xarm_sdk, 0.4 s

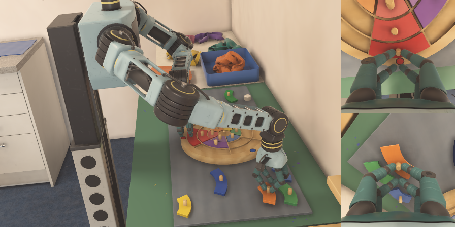R 488 -359 49, 0 0 -100, -79 62 0, 7, tips 19 -11 130, 19 13 130, -19 7 128, -19 -6 128. L 258 -3 60, 4 0 -100, -16 -99 0, 9, tips 19 13 131, 19 -13 131, -19 -10 130, -19 10 130. Base. Camera 218 -1324 812, -1 89 -45, 99 -4 -10
right.set_servo_cartesian([487.8, -358.7, 48.9, -180.0, 0.2, -128.1])
right.set_gripper_position(54)
right.move_thumb(18.5, -10.6, 130.3)
right.move_index(18.6, 12.6, 130.5)
right.move_middle(-18.6, 6.7, 128.3)
right.move_ring(-18.6, -6.0, 128.4)
left.set_servo_cartesian([257.7, -2.9, 59.5, -179.8, -2.3, -9.3])
left.set_gripper_position(71)
left.move_thumb(18.7, 12.7, 131.3)
left.move_index(18.6, -12.9, 131.4)
left.move_middle(-18.6, -9.8, 130.1)
left.move_ring(-18.6, 10.1, 130.1)
base.move(0.0, 0.0, 0.0)

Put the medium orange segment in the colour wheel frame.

right.set_servo_cartesian([487.5, -358.4, 74.4, -180.1, 0.2, -128.0])
right.set_gripper_position(0)
right.move_thumb(18.5, -7.4, 129.6)
right.move_index(18.6, 6.2, 128.6)
right.move_middle(-18.6, 7.0, 128.6)
right.move_ring(-18.6, -6.5, 128.7)
left.set_servo_cartesian([257.5, -1.7, 77.8, -179.8, -2.1, -9.2])
left.set_gripper_position(140)
left.move_thumb(18.7, 17.9, 131.3)
left.move_index(18.6, -17.5, 131.4)
left.move_middle(-18.6, -14.9, 130.1)
left.move_ring(-18.6, 15.2, 130.1)
base.move(-0.1, -0.1, 0.0)
